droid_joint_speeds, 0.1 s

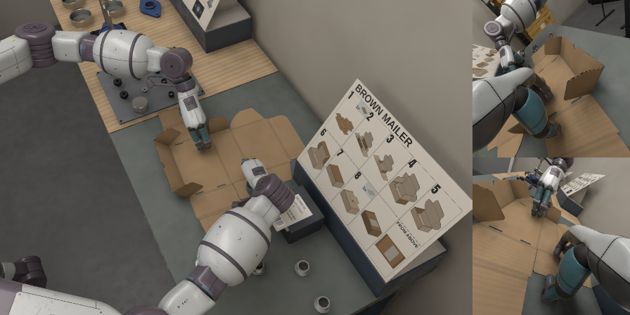R joints 86 34 -54 71 97 -65 -55, 857 -127 6, 5 17 -98, 25 95 18, 31, tips 24 23 134, 24 93 135, 9 55 93. L joints 96 41 -73 84 101 -64 -61, 786 118 23, 12 -2 -99, 5 100 -1, 62, tips 20 -17 153, 29 -100 154, 6 -98 154. Torso joints 426. Base. Camera 488 -785 1201, 26 53 -81, 90 -44 0

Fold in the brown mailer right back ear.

[0.03, 0.00, -0.01, 0.05, -0.04, -0.01, 0.07, 0.75, 0.000, 0.000, 0.000, 0.000, 0.000, 0.000, 0.000, 0.000, 0.000, 0.00, 0.01, 0.00, 0.00, 0.01, 0.00, -0.01, 0.61, 0.001, -0.010, 0.000, 0.000, 0.000, 0.000, 0.000, 0.000, 0.000, 0.000, 0.000, 0.000, 0.00]
